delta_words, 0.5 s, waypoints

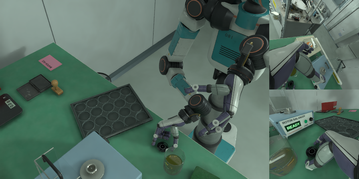R 104 852 494, -23 72 -66, -95 -2 31, 38, tips 17 6 122, 15 83 123, 7 35 86, -9 31 77, -18 32 68. L 155 483 378, -94 32 -10, -25 -44 86, 93, tips 15 10 122, 21 -103 119, 4 -105 123, -13 -106 119, -28 -101 98. Camera 866, -1 73 69, 100 1 0

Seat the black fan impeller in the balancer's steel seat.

R down 1 away 1 tipaway 0 close 18t499514500i500489500m500501501r500500500l500501503 L left 1
